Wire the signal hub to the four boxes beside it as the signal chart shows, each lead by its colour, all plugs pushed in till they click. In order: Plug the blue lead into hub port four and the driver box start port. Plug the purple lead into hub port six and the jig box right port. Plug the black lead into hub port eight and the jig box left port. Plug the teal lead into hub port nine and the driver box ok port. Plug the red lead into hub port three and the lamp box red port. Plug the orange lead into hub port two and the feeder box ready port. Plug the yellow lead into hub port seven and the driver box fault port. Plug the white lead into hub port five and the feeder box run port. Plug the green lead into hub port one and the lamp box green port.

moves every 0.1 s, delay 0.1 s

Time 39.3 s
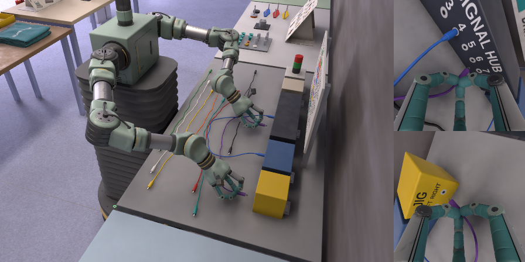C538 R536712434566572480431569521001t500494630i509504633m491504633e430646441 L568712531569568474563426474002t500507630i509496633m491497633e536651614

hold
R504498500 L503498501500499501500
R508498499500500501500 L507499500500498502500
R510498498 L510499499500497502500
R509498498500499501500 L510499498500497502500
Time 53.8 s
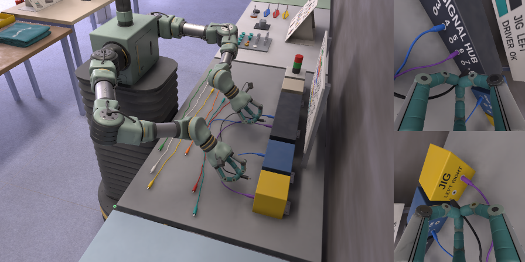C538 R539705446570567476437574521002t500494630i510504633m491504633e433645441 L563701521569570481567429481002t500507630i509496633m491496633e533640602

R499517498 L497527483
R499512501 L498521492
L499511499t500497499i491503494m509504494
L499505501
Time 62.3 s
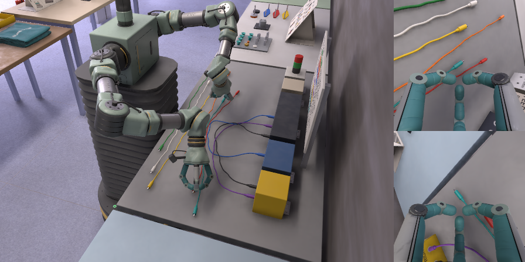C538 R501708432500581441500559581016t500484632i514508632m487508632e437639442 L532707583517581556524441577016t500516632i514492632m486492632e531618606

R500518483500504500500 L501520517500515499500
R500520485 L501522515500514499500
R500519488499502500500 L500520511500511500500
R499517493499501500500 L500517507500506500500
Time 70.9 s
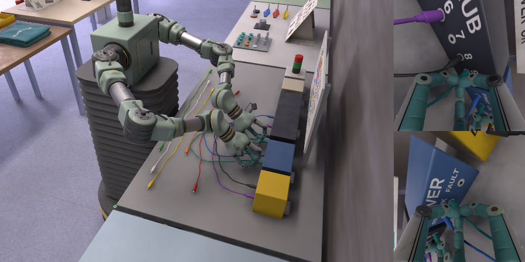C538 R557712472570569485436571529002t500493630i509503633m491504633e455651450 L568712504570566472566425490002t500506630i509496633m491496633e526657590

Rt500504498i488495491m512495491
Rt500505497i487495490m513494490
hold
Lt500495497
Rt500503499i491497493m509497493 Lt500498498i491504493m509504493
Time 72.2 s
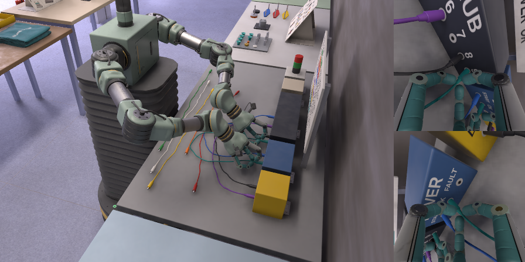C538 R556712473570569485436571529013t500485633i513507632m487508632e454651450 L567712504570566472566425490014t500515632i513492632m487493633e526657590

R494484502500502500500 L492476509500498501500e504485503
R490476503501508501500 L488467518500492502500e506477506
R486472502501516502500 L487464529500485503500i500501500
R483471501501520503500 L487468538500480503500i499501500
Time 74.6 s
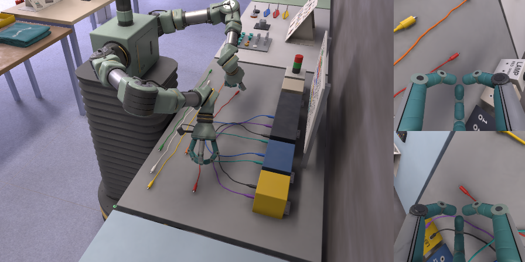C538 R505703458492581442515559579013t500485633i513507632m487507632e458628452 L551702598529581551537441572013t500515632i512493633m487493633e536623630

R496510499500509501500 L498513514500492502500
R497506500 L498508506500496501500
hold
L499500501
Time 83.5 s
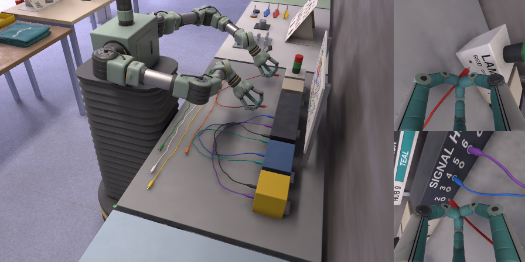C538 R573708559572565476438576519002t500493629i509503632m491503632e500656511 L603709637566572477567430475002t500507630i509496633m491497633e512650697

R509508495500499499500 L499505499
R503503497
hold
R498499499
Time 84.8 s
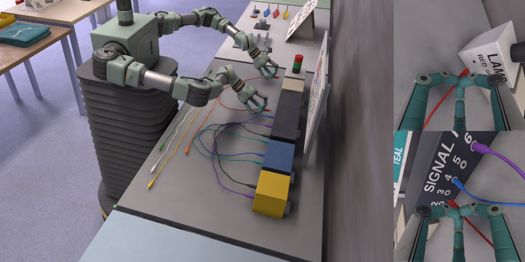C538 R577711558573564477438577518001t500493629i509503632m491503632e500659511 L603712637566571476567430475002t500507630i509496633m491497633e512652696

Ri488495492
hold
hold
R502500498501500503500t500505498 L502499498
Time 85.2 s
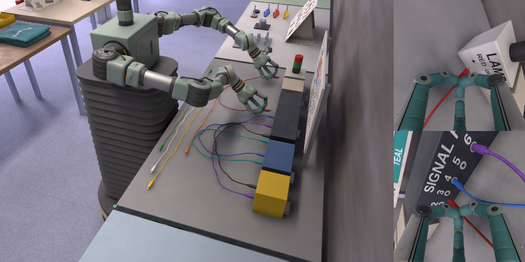C538 R577711557573564477438577518001t500493630i509503632m491503633e500659510 L603712637566571476567430475002t500507630i509496633m491497633e512652696

R505501496502500506500 L505499497
R507500496503500508500 L507499496
R507500496503500507500t500505497 L507499496
R507498497m513494491 L508499496
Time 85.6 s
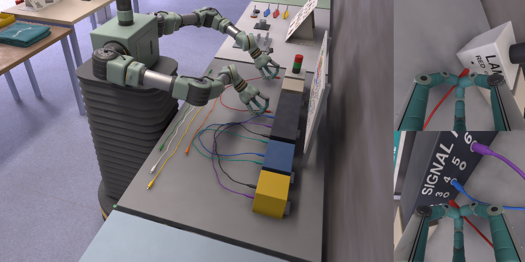C538 R579712556569569478434573519001t500494630i509503633m491503633e500658511 L605712636566571476567430475002t500507630i509496633m491497633e513652695

R508498496501500502500 L509498495
R509498495 L510498495500500499500
R510498494 L510497495
R510498494 L510497494
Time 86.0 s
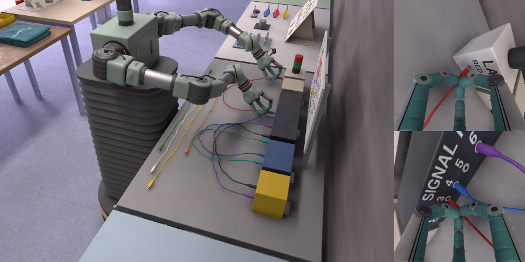C538 R582712555566572480431569521001t500494630i509504633m491503633e500657512 L608712635566571476567430475002t500507629i509496633m491496633e516652692

R512498493 L512497493
R513499492 L513498493
R513499491i487493491 L513498492
R511500492
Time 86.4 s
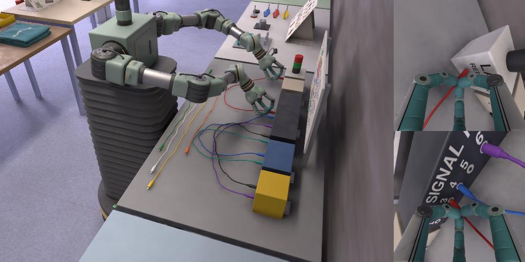C538 R584712555566572480431569521001t500495630i509505633m491505633e501657513 L610712635566571476567430475002t500506629i509494632m491495633e518653689

hold
R503500496 L503498497t500498499m513508491
R498500498 L497499499
R495500499 L495499500
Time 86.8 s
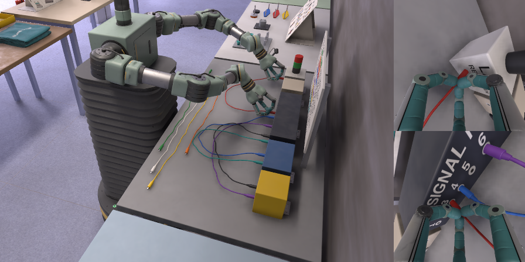C538 R584712555566572480431569521001t500495630i509506633m491505633e501657514 L611712635566571476567430475002t500505629i509493632m491494632e518653689

R493500500m513493490 L493499500
hold
R495499499
hold
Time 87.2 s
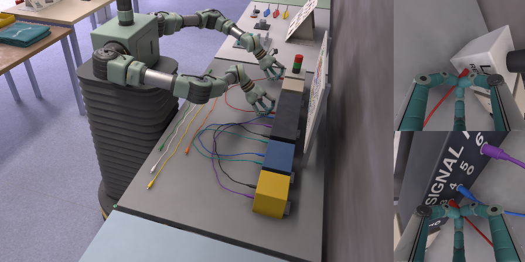C538 R584712555566572480431569521001t500493630i509504634m491504634e501657513 L610712635566571476566430475002t500507629i509495633m491496633e517653691

hold
hold
Rt500505498i489495491m512495491 Li489505492m511505491
Rt500500499i495499495m506498495 Lt500501500i495502495m505501495
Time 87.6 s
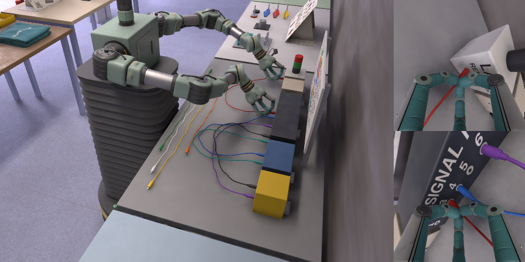C538 R584712555566572480431569521001t500493630i509503634m491503634e500657512 L610712635566571476566430475002t500507630i509496633m491497633e516653691

Rt500495502i501502498m499502498 Lt500505502i501498498m499498498
Rt500493502i503504499m497504499 Lt500507503i503497500m496496500
Ri504505499m496505499 Li503496501
Lm497497501
Ri504503501m499501500 Li501499500
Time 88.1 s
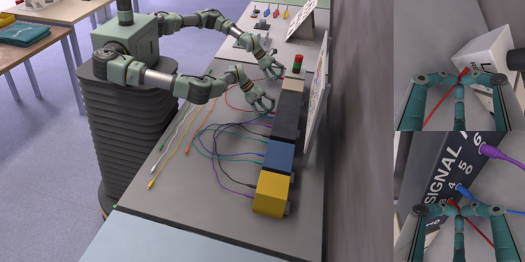C538 R583712555566572480431569521009t500487632i510506632m489506632e500657512 L609712635566571476566430475010t500513632i511494632m489494632e516653691

hold
R496493499 L497494500
R490482499 L494486501500499500500
R482471497500505500500 L488476502500495501500
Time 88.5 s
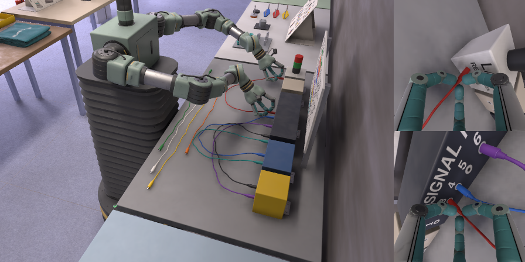C538 R583712555566572480431569521013t500486632i513508632m488507632e500657512 L609712635566571476566430475013t500514633i512493632m487493633e516653691

R473464493501511500500i501500501 L483470503499487501500
R465465488502517501500i499499500e501476493 L478469504499481502500
R459470483502520501500e501473493 L475471506499478502500
R456476480502521502500 L472473506499478502500
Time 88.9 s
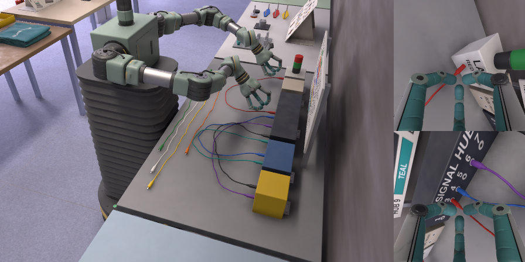C538 R575701553564572474434569529014t500486633i514508633m488507632e500650508 L604703636568572484570430484013t500514633i512493632m487493633e514649694

R454482477501521502500i499499500 L469477507499477502500
R453485475501522502500 L466481507499477502500
R452489474501522502500 L464485507500477502500
R452492473502522502500 L463489507500477503500
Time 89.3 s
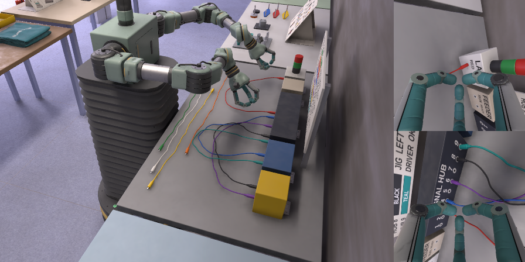C538 R559694545554574461442567546013t500486633i513507633m488507632e500640504 L594695639568573501573432505013t500514633i512493632m487493633e513646696

R452495472502521502500 L462492508499477503500
R452497472502521502500 L462495507499477503500
R452499471502522502500 L461497507499477503500e507491493
R452501472502522502500 L461499507500477503500e509490492
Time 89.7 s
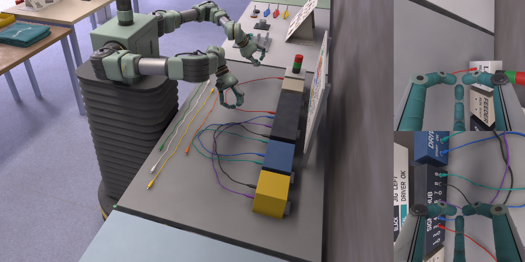C538 R542693535542576450455565561013t500486633i512507633m488507632e497627500 L581692643563575519570434527013t500514633i512493632m487493633e514644695

R452502472502522502500e494485495 L461502507500477503500e508489491
R452505471502522502500e491482490 L461505507500477503500
R453506471502522502500e490483487 L462506507499477503500
R453508471502521501500e490486487 L462509507499477503500
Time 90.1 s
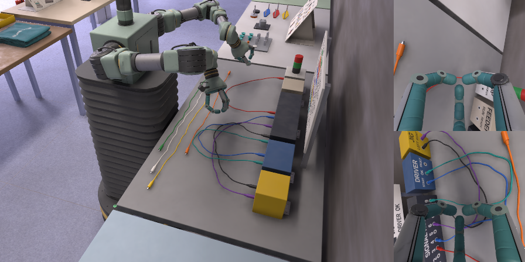C538 R525694526527578443471563572013t500486633i512507633m488507632e494618497 L567693646554577534562436546013t500514633i512493632m487492633e516640693

R453509472502521502500e490493484 L462511507499477503500
R454511472502521502500e490498481 L463513506499477503500
R456514472502521502500e490503479 L464516506499476503500
R460516475501520501500e492507480 L468517505499478503500
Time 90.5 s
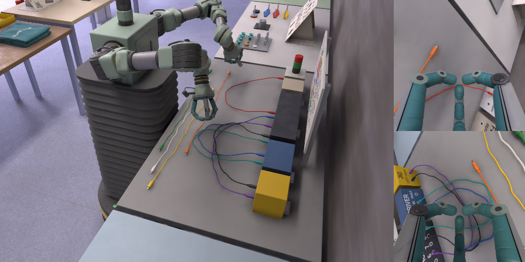C538 R508697515510580440490560579013t500486633i512507633m488507632e490614491 L554697649540579546549439563013t500514633i512493632m487492633e518636690

R466518479501517501500e494511482 L475518504500481502500
R474517485501514501500 L482516503500485502500
R483515490501510501500 L489514501500489501500
R491511495501507501500 L494509500499493501500
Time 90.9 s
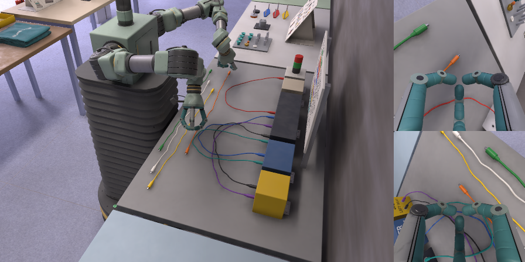C538 R495704508496581441507559580013t500486633i512507633m488507632e488617485 L544704651526580554534440573013t500514633i512493632m487492633e521635686

R496506497
R498501499500501500500 L499500500
hold
R499499500
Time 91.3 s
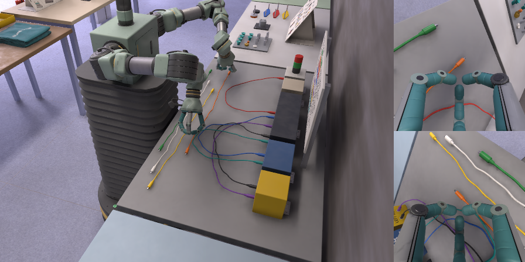C538 R493707506492581442511559580013t500486633i512507633m488507632e488619484 L543707652522581554530441575013t500514633i512493632m487492633e522636685

hold
hold
hold
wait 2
R497507491500499500500t500497500i503502500m497501500 L501506509501502500500t500503500i503499500m498499500
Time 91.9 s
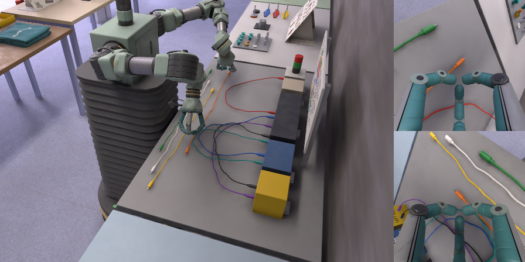C538 R493707506492581442511559580013t500486633i512507633m488507632e488619484 L543707652522581554530441575013t500514633i512493632m487492633e521636685

R495516483500498500500 L503515518501504500500
R494525479500497500500 L504523523501506500500m498499500
R495527482500497500500 L503526520500506500500
R496524488 L502524514
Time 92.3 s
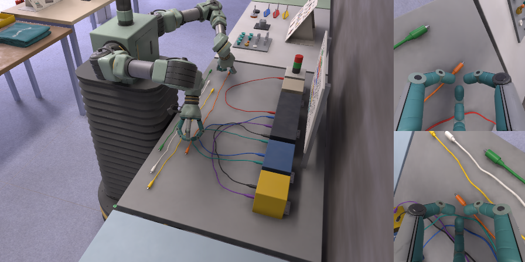C538 R492713501493581442509559580018t500483633i515509633m485508632e486624480 L545713658524581554533441573018t500517633i515492632m485491633e518641690

R497519493 L501520508
R498513497 L500513503
R499509498e499513496 L499508501
R499504499
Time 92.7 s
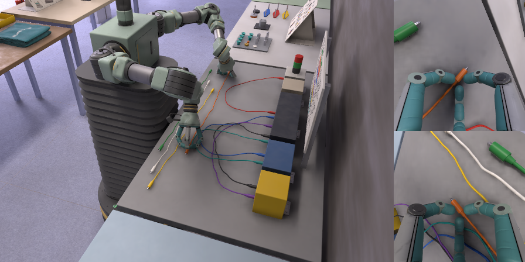C538 R492720499494581441508559580018t500483633i515509633m485508632e486631477 L546720661525581553535441573019t500517633i515492632m485491633e516646693

hold
Rm499502502 L499501500
Li500499501
Rm499503502 Li500498501m500498500
Rt500504500i497499500m502500501 Lt500495500i497500501m504500501
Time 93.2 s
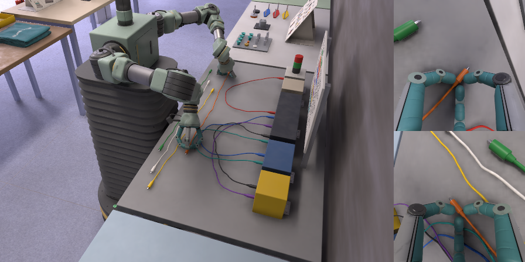C538 R492720499494581442508559581018t500483633i515508632m486507632e486632476 L545720661525581553535441573018t500517633i515493632m485493632e515647693

Rt500505500i496498500m503499501 Li496501501m504501501
Rt500505500m504499501 Lt500495500i495501500m504501500
Rt500504500i496498500m504499500 Lt500495500i495502500m505502500
Rt500504500i496498500m504499500 L498500500t500501500i495502500m505502500
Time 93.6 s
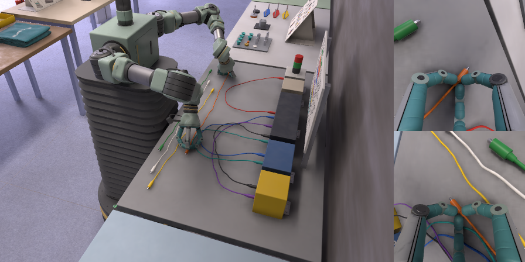C538 R492720499495581442508559581009t500488633i512506632m488505632e486632476 L546720661525581553535441573010t500513633i512494633m489494633e515647693

Rt500499500i500501500m504499500 Lt500501500i499500500m505502500
Rt500500499i499500500m501501500 Lt500498499i497501498m502501498
Rt500503498i495497497m505499497 Lt500495497i494502495m505502495
R498500499t500504498i494497497 L499499500i494502496m504501496
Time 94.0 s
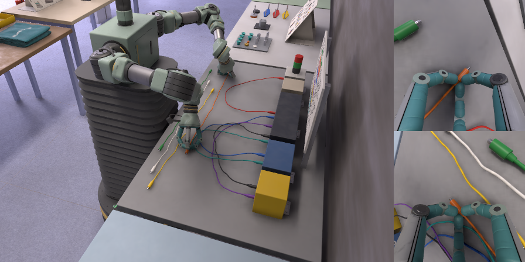C538 R492720499494581441508559580007t500488632i511506633m490504632e486632477 L545720661525581553535441573008t500513633i512495634m491496633e516647693

R498496500 L498495499t500496498
R499490501500499500500m505499497 L498489498500501499500i493503495m506502495
R500479504500495500500t500502499i494497496m506498496 L497478495500505499500i492503495m507503495
R500469507500490500500t500502499i493497495m507498495 L496469492500510500500t500498500i492503495m507503495
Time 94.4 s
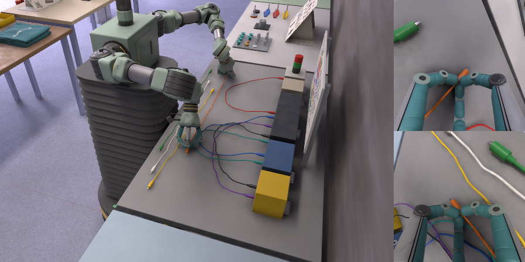C538 R492719499495581441508559581004t500492630i510505633m490504632e486631477 L546719660526581553536441573005t500510631i510495633m491496632e516646693

R501462511500484500500m506498496 L495462489500516500500t500496498i492504494m508504494
R501462513500480500500t500502499i493497495m507498495 L495461487501519500500
R502467512500480500500i492497495m508498495e496479502 L495466487501520500500i491504494
R502475509500483500500 L496474489501517500500
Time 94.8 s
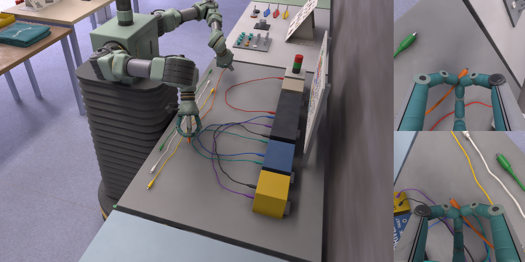C538 R493706503506581442492559581003t500493630i510504632m490503632e485621479 L544706656536581547549441564004t500509630i510495633m491496632e514641695

R501485505500489500500 L498484493500511500500
hold
L499497499
hold
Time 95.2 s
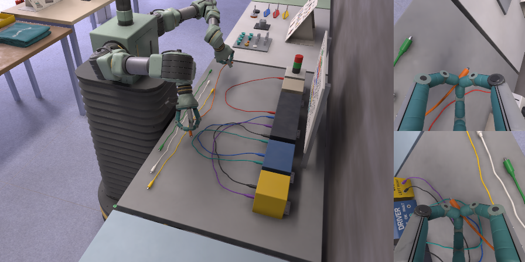C538 R494701505514581443481559579003t500493630i510504632m490503632e484617479 L544701654541581542557441557002t500507630i510496632m491496632e512639697

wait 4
R499500499
hold
hold
Rt500502500
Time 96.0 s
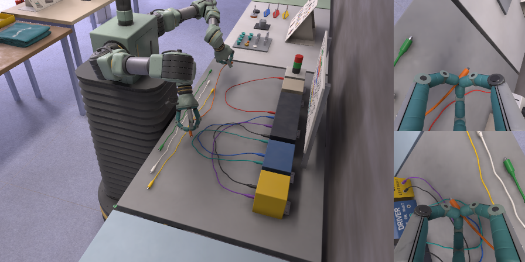C538 R494701505514581443481559579003t500493630i510504632m490503632e484617479 L544701654541581542557441557003t500507630i510496632m491496632e512639697

hold
R499497500500499500500 L499497499500501500500
R502488502500497499500m508497494 L500489497500504499500
R507477506500493499500i492497494 L503480495500507498500
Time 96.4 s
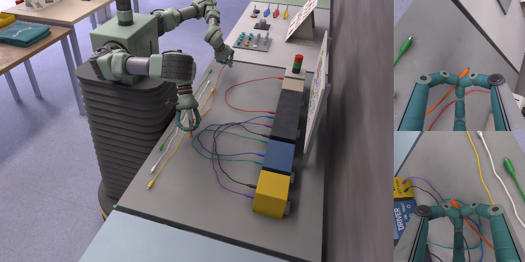C538 R494701505514581443481559579003t500493630i510504632m490504632e484617479 L544701654541581542557441557003t500507630i510496632m491496632e512639697

R519469515499489498500 L509471487499512497500
R531467524499485497500 L515467480499515497500
R542472530499483496500e508494518 L520470472499517497500
R547478533499483496500e511503516 L523476467499518497500
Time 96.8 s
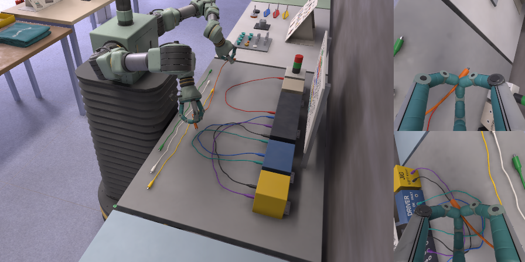C538 R501692510522580444473560576003t500493630i510504632m490504632e483610482 L547693650548580536562440550003t500507630i510496632m491496632e511637698

R549486534499483497500e515512517 L526483464499518496500
R549490535499483497500t500502499m509497494e516517517 L527488462499518496500
R549494536499483496500i490496493m510496493e518524517 L528492462499518496500
R549497536499483496500t500503498i489495492m511495492 L527496461499518496500t500497499i491504494m509504494
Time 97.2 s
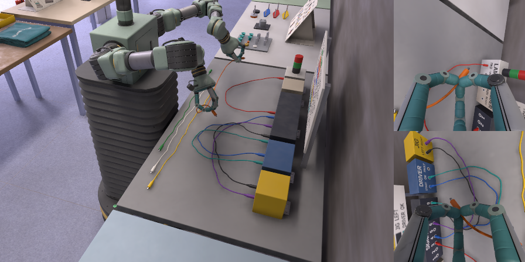C538 R519686522536578449460562568003t500493630i510504632m490504632e488612488 L557686638558578523569438536003t500507630i510496632m491496632e515636694

R549500536499483496500t500504498 L528499462499518496500i490504493m510504493
R549503536499482496500 L528503462499518496500t500496498i489505492m512505492
R549505536499482496500i489496491m511495491 L528506462499518496500
R549507535499482495500 L527509462499518496500t500496498i488505491
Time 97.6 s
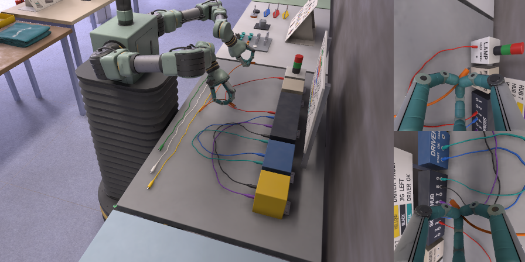C538 R537686536549576457450565557002t500493630i510504633m491504632e494622495 L568686624565576509573435521002t500507630i510496633m491496633e520640688

R548510535500483495500e512549518 L526512463498518496500t500495498
R548514535500483495500 L526516464498518496500
R547518535499483496500 L525520466498518496500
R546521534499482496500 L523523467499518496500
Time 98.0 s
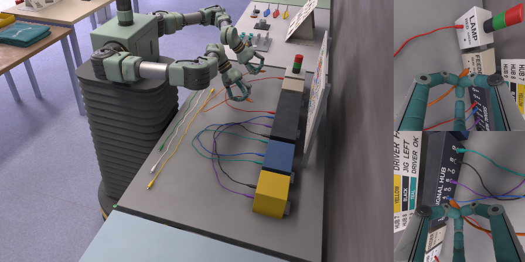C538 R556690549560573468442567545002t500494630i510504633m491504632e499637501 L578691610568573493573432506002t500506630i510496633m491496633e523646683

R544527532499482495500 L520529471499518496500
R540532530500482495500 L517533474499518496500
R531535524500484496500 L513534481499515497500
R522534517500487497500 L508531487499512497500
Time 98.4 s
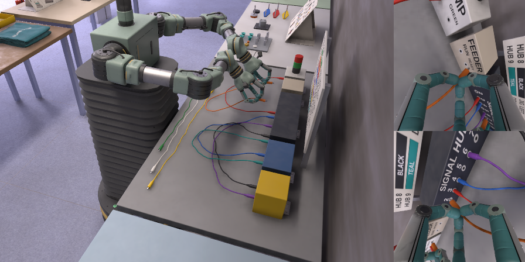C538 R573699561568570480436570531002t500494630i510504633m491504632e501651510 L587701599568570477570429491002t500506630i510496633m491496633e525654679

R512529509 L503525493499507498500
R504522505500496498500 L499518497t500497498i489505492m511505492
R500512502 L498509499t500498499i491504494m509504494
R498505500
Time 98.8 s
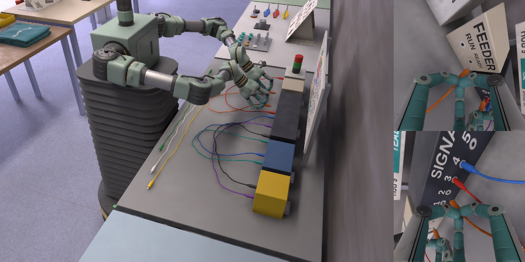C538 R579710566572569488435572524002t500494630i510504633m491504632e500659514 L589710595567568469567427484002t500506630i510496633m491496633e524660678

hold
hold
hold
hold
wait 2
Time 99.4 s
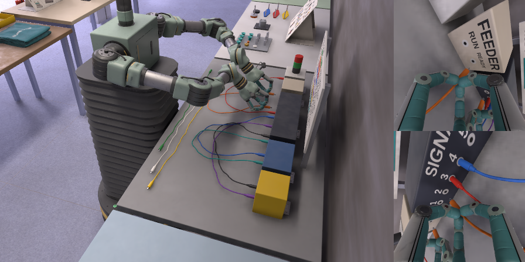C538 R579712566572568488435572523002t500494630i510504633m491504632e500660514 L589712595567568469567427484002t500506630i510496633m491496633e524660678

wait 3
R503498498500503499500 L503499498500500501500
R506498497501505498500 L507499497500500502500
R508499497501506497500 L509499497
R507499497500505497500 L508499497
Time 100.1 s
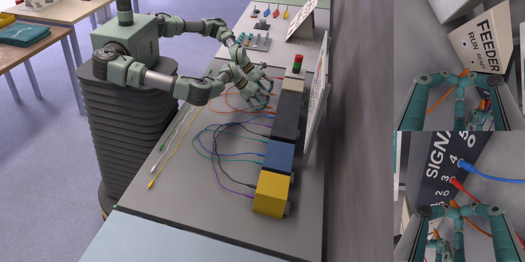C538 R581712566572568486436573525002t500494630i510504633m491504632e500660515 L590712595566569469568428484002t500507630i510496633m491496633e525660677

R508499497 L508499497501500501500
R509498496500501499500 L509498496
R510498495 L510498495
R510498494 L511497495
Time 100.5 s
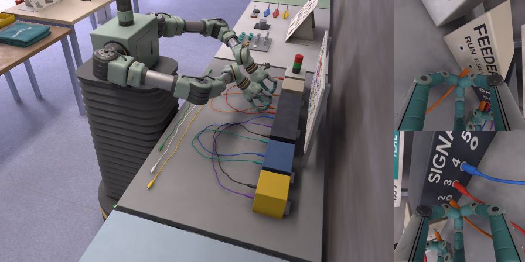C538 R584712564573566483439574528002t500494630i510504633m491504632e501661517 L594712594565570470569429484002t500507630i510496633m491496633e526659675

R510498493 L511497495
R511498493 L512497495t500497498i489505492m511505492
R513499492 L513498494t500496498m512507491
R513499491 L514498495i487507491
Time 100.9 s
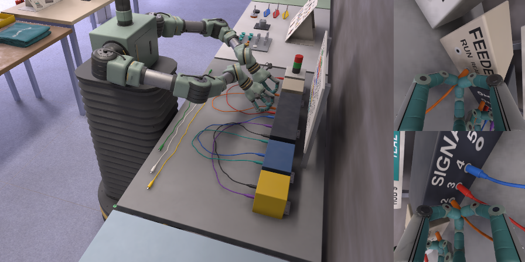C538 R586711564573566484439574528002t500495629i509506632m490505632e501661519 L596712593564570470569430483002t500505630i510495633m491495633e527659672

L511499495
L509499496m513508491
R503501495 L504499498
R497501499 L499500500
